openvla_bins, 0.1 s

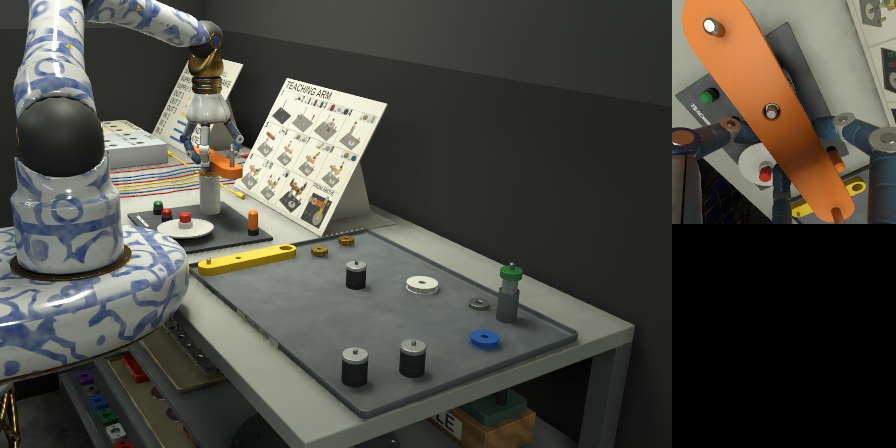R -263 -126 1496, -1 94 33, 87 17 -46, 48, tips 0 -31 138, 33 18 140, -25 12 137. Base. Camera 499, 3 -95 -32

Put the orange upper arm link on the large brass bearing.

128 130 129 128 128 128 60 128 128 128 128 128 128 128 128 128 128 128 128
